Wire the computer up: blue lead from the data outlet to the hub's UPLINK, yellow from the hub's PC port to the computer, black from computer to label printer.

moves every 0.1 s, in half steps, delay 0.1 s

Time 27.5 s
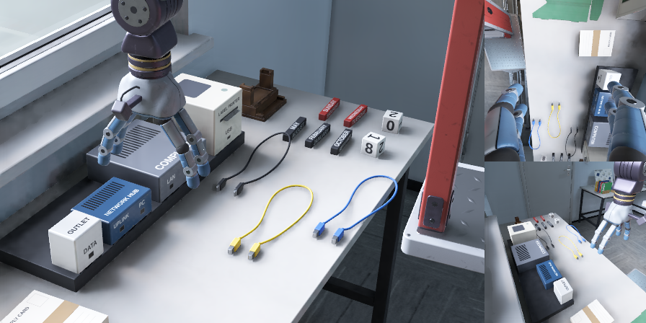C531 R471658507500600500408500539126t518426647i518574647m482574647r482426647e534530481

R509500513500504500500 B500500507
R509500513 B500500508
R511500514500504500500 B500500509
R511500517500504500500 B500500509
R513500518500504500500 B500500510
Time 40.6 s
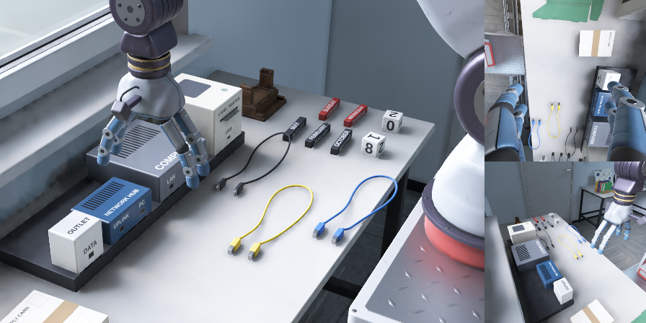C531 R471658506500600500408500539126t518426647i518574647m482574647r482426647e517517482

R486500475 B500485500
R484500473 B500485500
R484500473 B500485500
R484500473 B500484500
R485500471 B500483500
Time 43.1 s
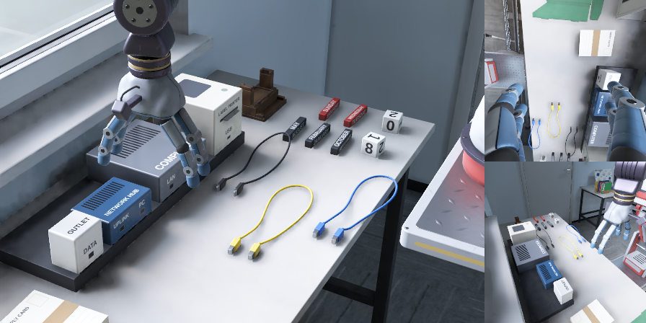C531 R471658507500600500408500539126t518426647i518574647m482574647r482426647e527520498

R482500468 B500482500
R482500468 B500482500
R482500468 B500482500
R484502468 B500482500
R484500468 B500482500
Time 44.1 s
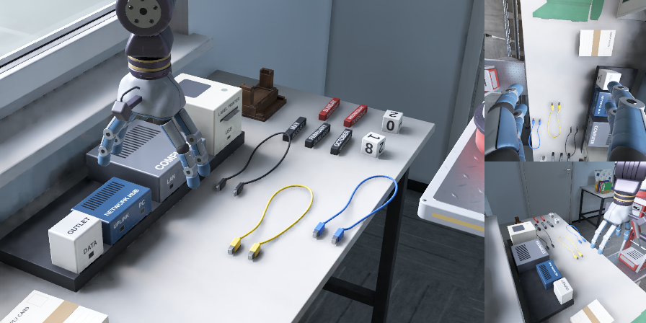C531 R471658507500600500408500539126t518426647i518574647m482574647r482426647e532523505

R486500474 B500484500
R486500476 B500485500
R487500476 B500486500
R487500476 B500487500
R487500478 B500487500
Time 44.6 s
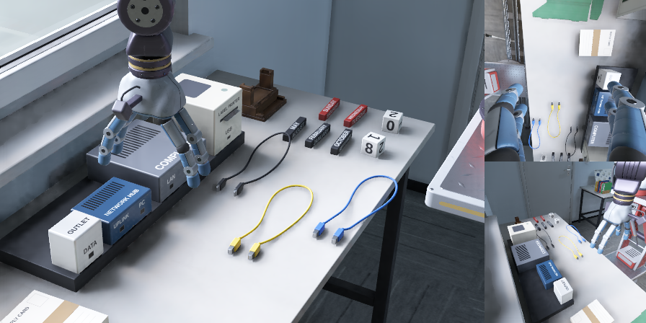C531 R471658507500600500408500539126t518426647i518574647m482574647r482426647e533525508

R487500478 B500487500
R489500479 B500488500
R491500479 B500489500
R490500481 B500489500
R491500484 B500490500
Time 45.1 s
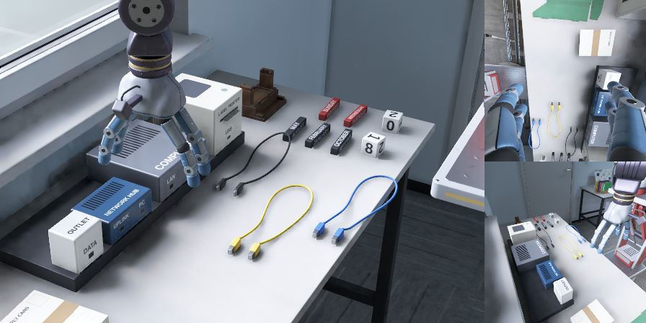C531 R471658507500600500408500539126t518426647i518574647m482574647r482426647e535526511

R491500484 B500490500
R491502484 B500491500
R492500486 B500492500
R492500486 B500493500
R494500487 B500494500
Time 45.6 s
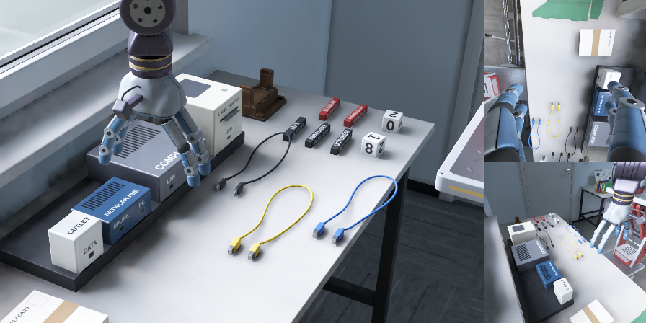C531 R471658507500600500408500539126t518426647i518574647m482574647r482426647e536527512

R495500490 B500494500
R495500492 B500494500
R495500492 B500495500
R496500494 B500496500
R498500495 B500497500
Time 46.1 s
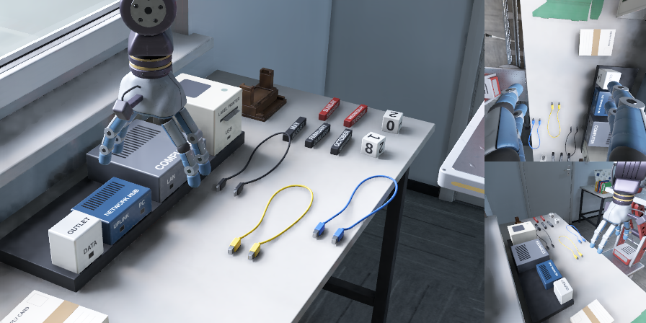C531 R471658507500600500408500539126t518426647i518574647m482574647r482426647e537528513

R497500497
B500498500
R499500497
hold
hold
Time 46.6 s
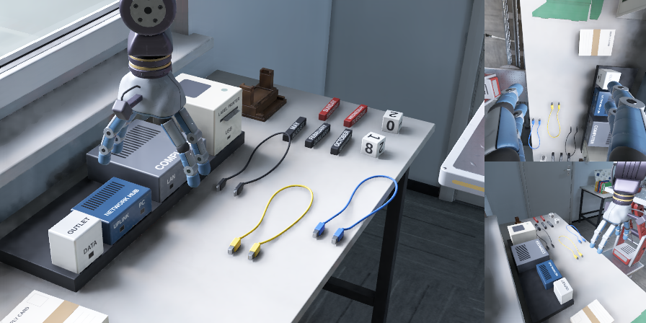C531 R471658507500600500408500539126t518426647i518574647m482574647r482426647e537529514

E497500
E482499
E455497
E420495
E387493
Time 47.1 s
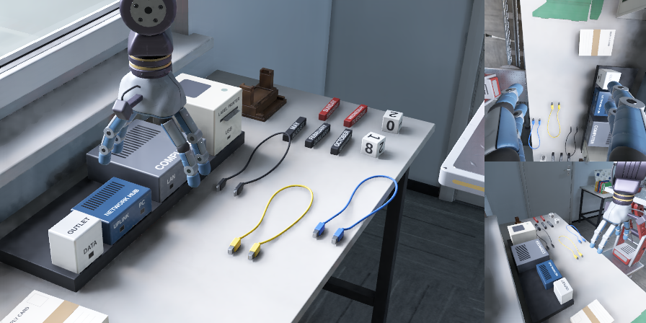C531 R471658507500600500408500539126t518426647i518574647m482574647r482426647e537529514

E361491
E345490
E342490
E352491
E374492
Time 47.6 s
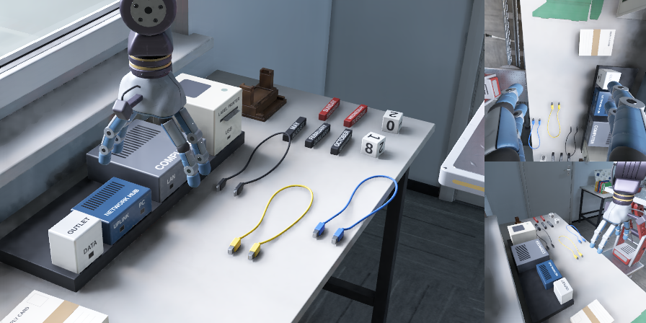C531 R471658507500600500408500539126t518426647i518574647m482574647r482426647e537529514

E407494
E444496
hold
hold
hold
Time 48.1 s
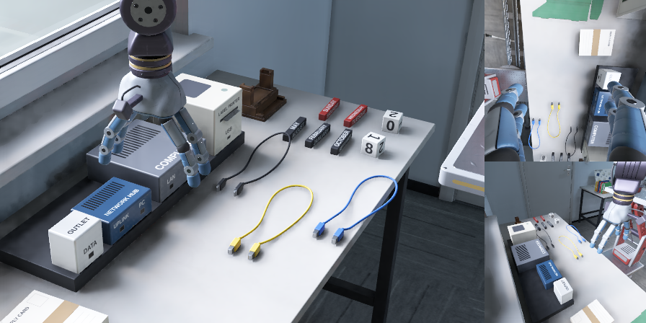C531 R471658507500600500408500539126t518426647i518574647m482574647r482426647e537529514

hold
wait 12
R500504500500498500500
R499510502499494502500
R497520503499488504500
R498530506499482507500
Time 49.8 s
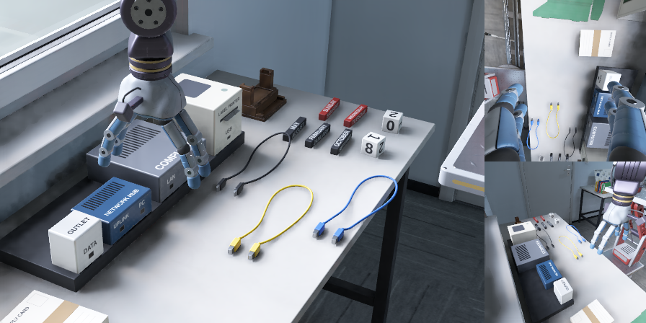C531 R471660508499600500406499535126t518426647i518574647m482574647r482426647e537529514

R498540509498476509500
R496548510498472511500
R497556513498466514500
R500562516501462517500
R500566521503458518500
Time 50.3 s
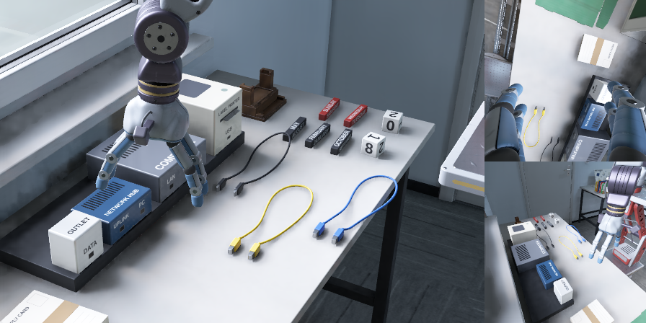C531 R470671510490600497401491513126t518426647i518574647m482574647r482426647e534533515

R503568524507454519500
R505570528511452520500
R509568532514452520500
R512566537518452521500
R517562541521450521500
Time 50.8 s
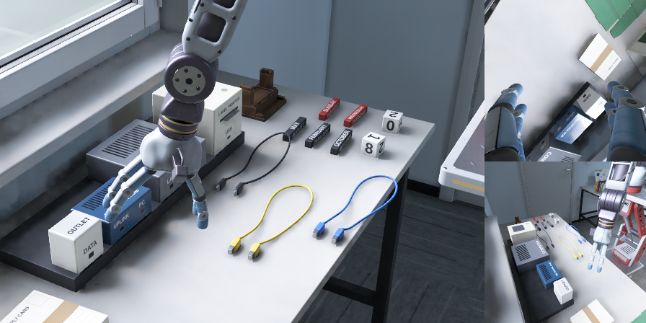C531 R471690518473596499409474469126t518426647i518574647m482574647r482426647e527543519

R521558540524450521500
R524552545528452519500
R527548545531456516500
R529542546534458513500
R530534545535460512500
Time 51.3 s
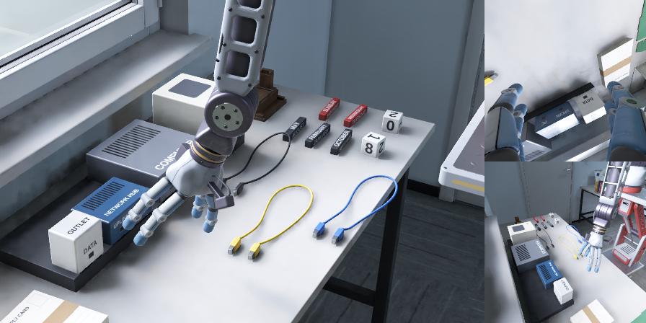C531 R476702529458590507434475429126t518426647i518574647m482574647r482426647e522553524

R530528542533464511500
R529524536532468509500
R526518534529472507500
R525514530526476504500
R520510523521482503500
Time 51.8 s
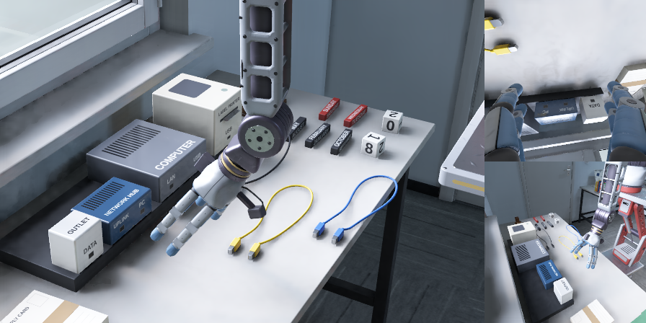C531 R482707538449585516456490411126t518426647i518574647m482574647r482426647e520559527

R515506516517486502500
R509504511513492501500
R505502507
hold
hold
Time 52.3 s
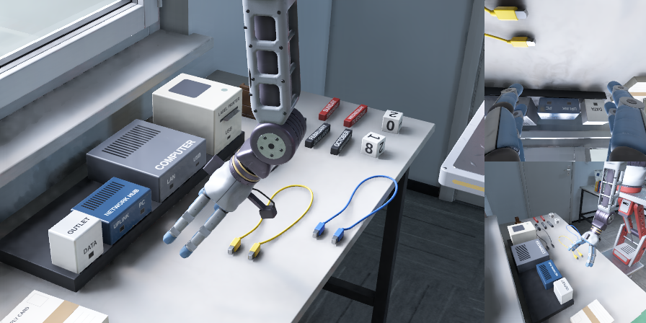C531 R485709541447582521464500407126t518426647i518574647m482574647r482426647e519563528

hold
R510500504500492500500t500502500i500499500m500498500r500502500
R522500508500484500500t500505502i500492503m500492503r500508503
R538502514500476500500t500519505i500472506m500472506r500528506
R545502518498472499500t500502499i500498499m500499499r500501499
R550502522498470499500t500500498i500502497m500502497r500498497
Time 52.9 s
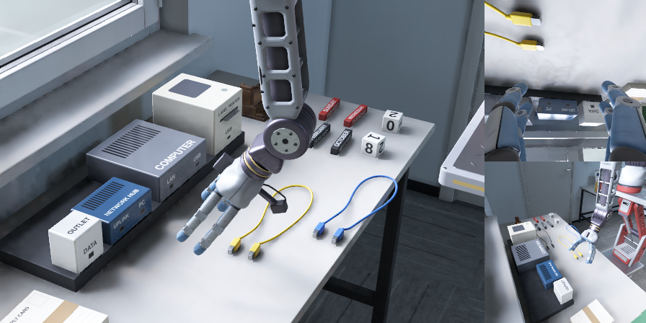C531 R490709543445582515475500403107t518437650i518560651m482559651r482441651e519563533

R551500523498468499500t500496497i500508496m500508496r500492496
R551502523501468498500t500501499i500501498m500501498r500499498
R551502523501468498500t500505499i500496499m500496499r500504499
R550502522498468499500t500507499
R551502523498468499500t500507500i500495500m500495500r500505500
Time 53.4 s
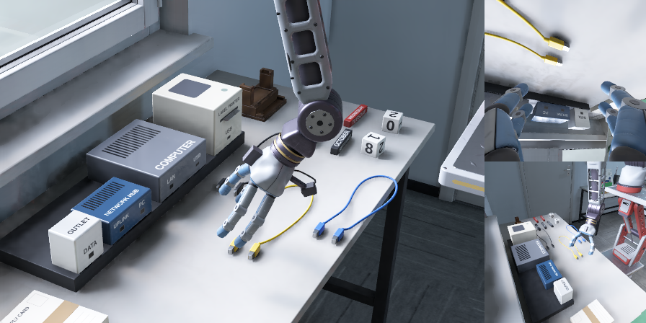C531 R504709548444583498505501400108t518438646i518562647m482562647r482438647e524564555

R550502522498468499500t500508500i500495500m500495500r500505500
R548502521500468497500t500508500i500494500m500494500r500506500
R550502522500468497500t500507500i500492500m500492500r500508500
R551504521498468499500t500506500i500494500m500495500r500505500
R551506521498468499500t500505500i500493500m500493500r500507500
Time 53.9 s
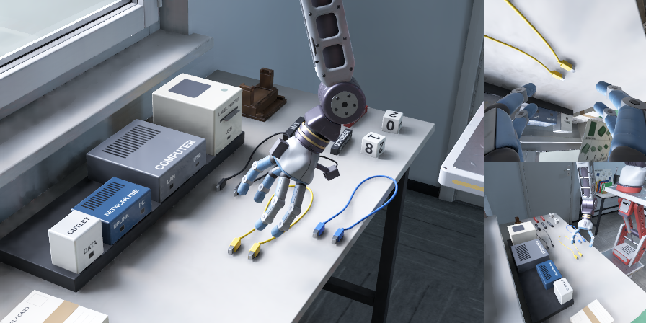C531 R516709553448584483532500405088t518449647i518553647m482554647r482447647e532565574

R551508521501468498500t500505500i500494500m500494500r500506500
R550510522501470498500t500505500i500495500m500492500r500508500
R551514521501470498500t500506500i500494500
R551514521501468498500t500506500i500495500m500495500r500505500
R551514521501468498500t500506500i500494500m500494500r500506500
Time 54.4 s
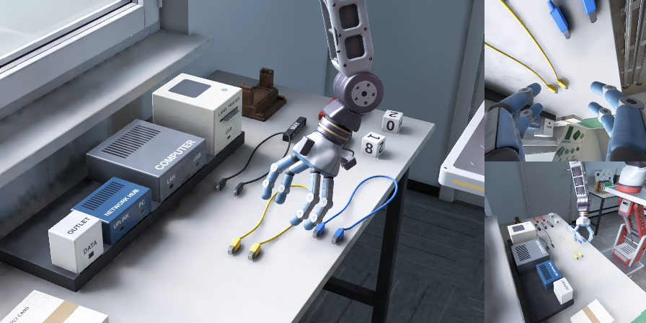C531 R528712558454584471554501416074t518456647i518546647m482546647r482454647e541566587

R550516522503468497500t500506500i500495500
R548516521501468496500i500494500m500494500r500506500
R550514519500468497500t500505500i500495500m500495500r500505500
R548512521501470498500t500505500i500494500m500494500r500506500
R549512519501468498500t500505500i500495500m500495500r500505500
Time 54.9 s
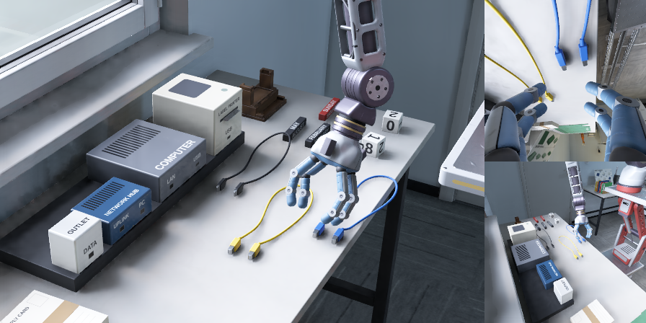C531 R542716563466585460576501436057t518465647i518538647m482538647r482463647e553569600

R549512519503468497500t500505500i500494500m500494500r500506500
R548514521503468497500t500505500i500495500m500495500r500505500
R545514518501470498500t500505500i500495500m500495500r500505500
R538512514501476498500t500505500i500495500m500495500r500505500
R529508509501482498500i500495500m500495500r500505500
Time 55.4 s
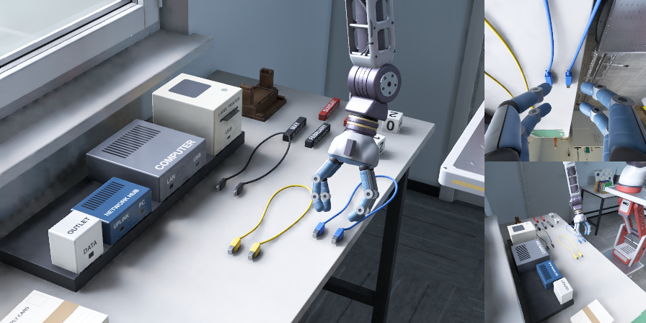C531 R554719568478586454590501457042t518473647i518531647m482530647r482470647e560571607

R514504505i500495500m500495500r500505500
Rt500504499i500494499m500494499r500506499
Rt500511497i500484496m500484496r500516496
Rt500501500i500499500m500499500r500501500
R500500500t500497501i500502501
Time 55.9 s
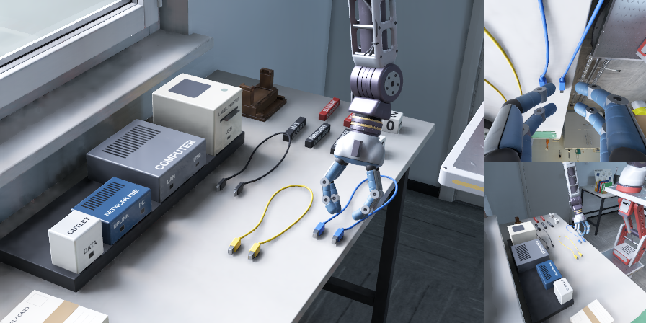C531 R556720568480587454592500461021t518482645i518518645m482518645r482482645e561572607

hold
R498500496 B500499500
R498500493 B500497500
R495500490 B500495500
R494500489 B500493500
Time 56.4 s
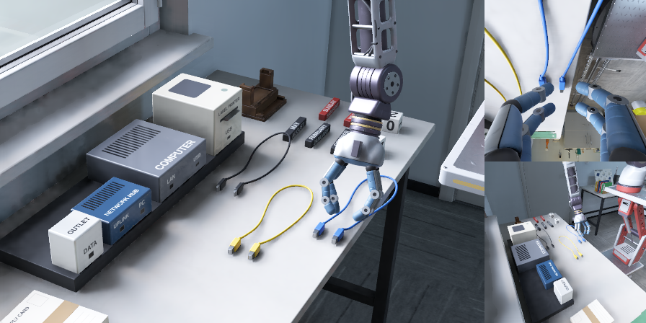C531 R556720568480587454592500461033t518475647i518525647m482525646r482475647e561572608

R492500485 B500492500
R492500485 B500491500
R490500481 B500490500
R489500480 B500488500
R487500478 B500487500
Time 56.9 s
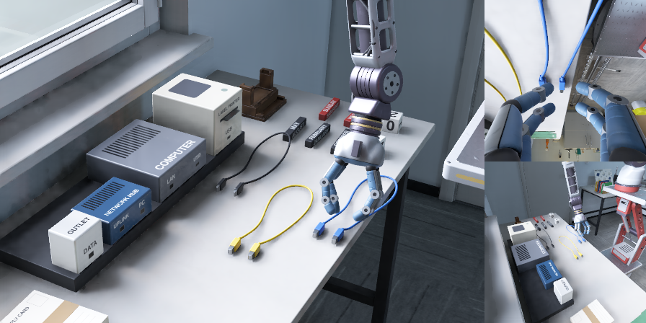C531 R556720568480587454592500461033t518475647i518525647m482525646r482475647e559572609

R486500477 B500485500
R485500474 B500485500
R485500471 B500484500
R484500470 B500483500
R484500470 B500482500
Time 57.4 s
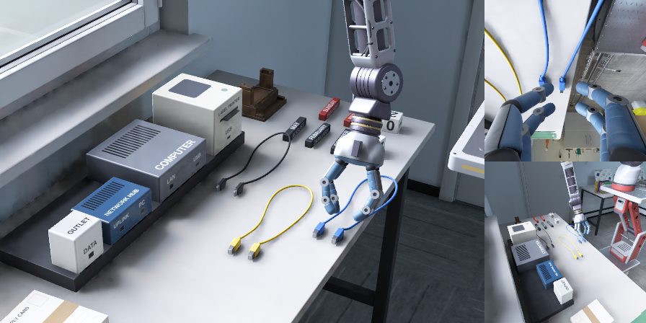C531 R556720568480587454592500461033t518475647i518525647m482525646r482475647e557572610

R484500470 B500482500
R482500469 B500482500
R482500469 B500482500
R482500469 B500482500
R484500467 B500482500
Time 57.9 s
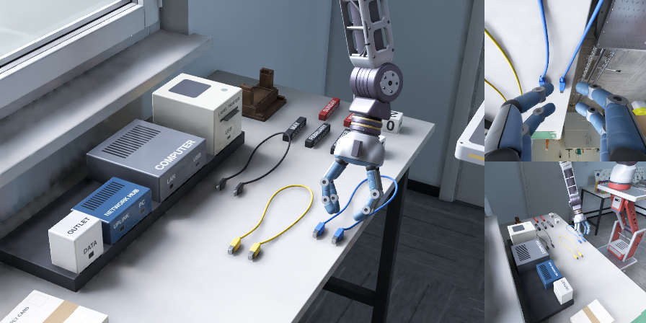C531 R556720568480587454592500461033t518475647i518525647m482525646r482475647e553573611

R484500470 B500482500
R484500470 B501483500
R484500473 B501484500
R484500473 B500484500
R488498474 B499485500
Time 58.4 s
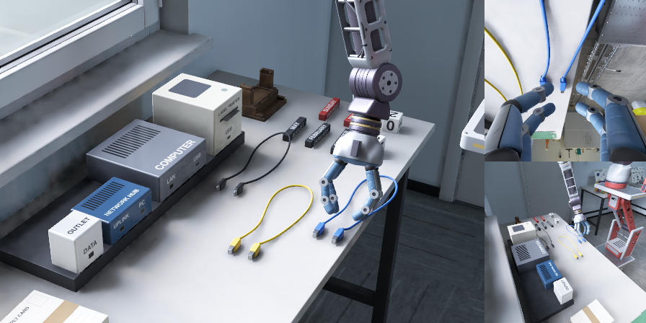C531 R556720568480587454592500461033t518475647i518525647m482525646r482475647e550573610

R487500475 B500486500
R487500478 B500487500
R487500481 B500488500
R492500482 B500489499
R492502485 B500491499
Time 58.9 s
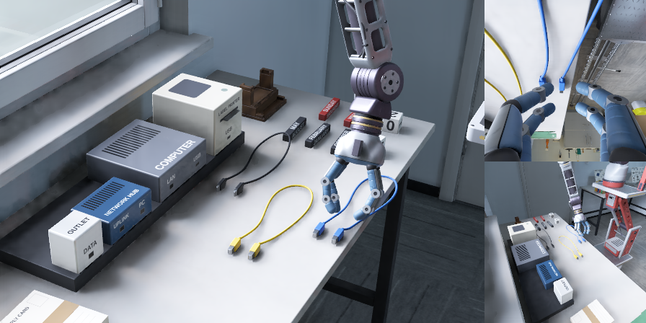C531 R556720569480587454592500461033t518475647i518525647m482525647r482475647e549574610

R493500486 B500493500
R494500489 B500495501
R495500493 B500496500
R498500496
B500498500
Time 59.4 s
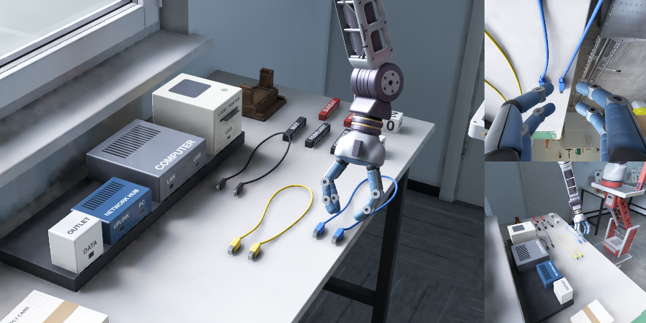C531 R556720569480587454592500461033t518475647i518525647m482525646r482475647e549574609

hold
hold
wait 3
R501498498
Re489502506
Re478506513
